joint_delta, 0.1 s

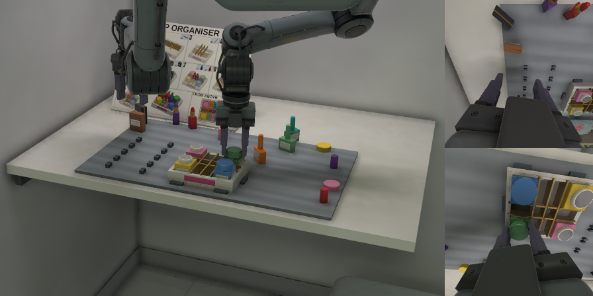R joints 45 5 -98 91 -77 -45 3, 231 37 74, 0 0 -100, 17 99 0, 40. L joints 8 1 4 91 3 -99 -45, 477 284 133, 0 0 -100, -61 -79 0, 66. Torso joints 586. Base. Camera -1319 312 767, 90 -14 -40, -14 -99 3

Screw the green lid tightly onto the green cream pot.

R477504528493485479629492 B500500500
